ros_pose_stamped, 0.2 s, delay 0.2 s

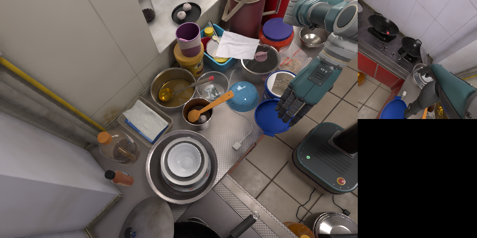R 426 -303 438, 0 0 -100, 100 0 0, 96, tips 15 -12 123, 21 106 124, 4 106 125, -13 107 122, -28 104 102. Camera 773 -279 1017, -15 -40 -90, -70 69 -18
pose: {position: {x: 0.4259, y: -0.3028, z: 0.4383}, orientation: {x: -0.707, y: -0.707, z: 0.000, w: 0.001}}
gripper: {position: 0.0960}
thumb: {thumb_x: 0.0149, thumb_y: -0.0119, thumb_z: 0.1231}
index: {index_x: 0.0211, index_y: 0.1056, index_z: 0.1243}
middle: {middle_x: 0.0039, middle_y: 0.1062, middle_z: 0.1253}
ring: {ring_x: -0.0126, ring_y: 0.1067, ring_z: 0.1216}
little: {little_x: -0.0282, little_y: 0.1043, little_z: 0.1022}

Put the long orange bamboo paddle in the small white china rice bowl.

pose: {position: {x: 0.4239, y: -0.3206, z: 0.4292}, orientation: {x: -0.737, y: -0.675, z: -0.011, w: 0.027}}
gripper: {position: 0.0836}
thumb: {thumb_x: 0.0149, thumb_y: -0.0009, thumb_z: 0.1241}
index: {index_x: 0.0211, index_y: 0.0946, index_z: 0.1252}
middle: {middle_x: 0.0039, middle_y: 0.0942, middle_z: 0.1253}
ring: {ring_x: -0.0126, ring_y: 0.0947, ring_z: 0.1216}
little: {little_x: -0.0282, little_y: 0.0953, little_z: 0.1062}
